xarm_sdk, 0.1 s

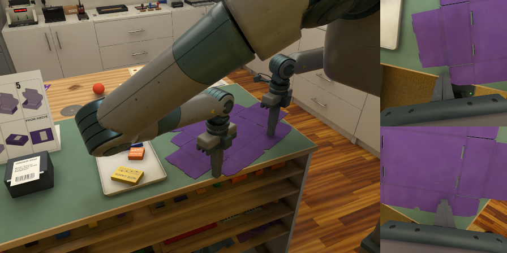R 437 -117 19, -2 7 -100, 19 -98 -7, 0. L 378 186 14, 0 0 -100, 19 -98 0, 0. Base. Camera -184 626 662, 71 -44 -55, -54 -84 -3
right.set_servo_cartesian([436.8, -116.6, 19.4, -176.1, 0.4, 10.9])
right.set_gripper_position(0)
left.set_servo_cartesian([378.2, 185.8, 13.5, -180.0, 0.2, 11.2])
left.set_gripper_position(0)
base.move(0.0, 0.0, 0.0)

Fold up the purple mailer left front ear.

right.set_servo_cartesian([437.3, -116.3, 16.2, -176.1, 0.3, 10.9])
left.set_servo_cartesian([382.9, 185.9, 13.5, -179.9, 0.2, 11.2])
left.set_gripper_position(33)
base.move(-0.1, 0.2, 0.0)
